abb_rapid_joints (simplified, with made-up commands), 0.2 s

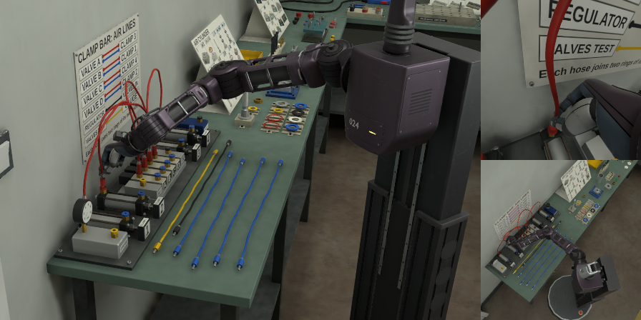R joints 58 58 -75 73 28 -65 135, 578 -473 111, 51 -1 -86, -2 -100 1, 0, tips 13 31 104, 14 46 105, 6 37 56, -8 34 51, -18 34 46. Torso joints 770. Base. Camera 1131 990 924, -50 -74 -45, -84 55 3
MoveAbsJ [58.3,57.8,-75.4,72.6,28.1,-65.4,134.6], v10, fine, tool0;
g_MoveTo 0.0;
Set_thumb [13.4,31.4,103.6];
Set_index [14.1,46.4,104.5];
Set_middle [5.6,37.1,56.3];
Set_ring [-8.4,33.8,50.8];
Set_little [-17.8,33.5,46.0];
Set_torso [769.7];
Set_base [0.0,0.0,0.0];

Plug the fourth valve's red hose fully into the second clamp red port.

MoveAbsJ [57.2,56.4,-75.7,70.0,27.8,-63.6,134.7], v60, fine, tool0;
Set_thumb [15.9,55.4,92.6];
Set_index [18.6,22.9,92.6];
Set_middle [5.6,37.1,55.0];
Set_ring [-8.4,34.3,48.8];
Set_little [-17.6,33.5,45.1];
